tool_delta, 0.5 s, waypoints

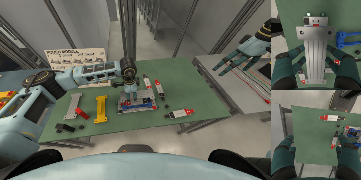R 439 280 322, 0 100 0, -97 0 -25, 112, tips 19 -66 131, 19 66 131, -19 66 131, -19 -66 131. L -25 473 298, 3 100 1, -13 -1 99, 50, tips 19 33 131, 19 -34 131, -19 -34 131, -19 33 131. Base. Head 0 54. Camera 620, 0 82 58, 100 0 0

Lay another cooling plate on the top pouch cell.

R500500500500500500500t500500500i500500500m500500500r500500500 L499498514495503500485t500487497i500520495m500520495r500480495 B500500500
